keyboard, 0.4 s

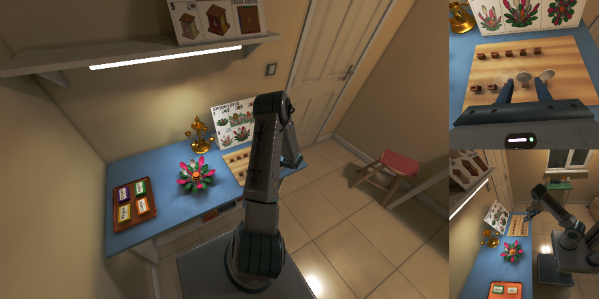R 247 732 624, -30 72 62, 90 0 43, 45. Base. Camera 1627, 0 72 69, 100 0 0

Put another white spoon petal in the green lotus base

> a8 f18 w16
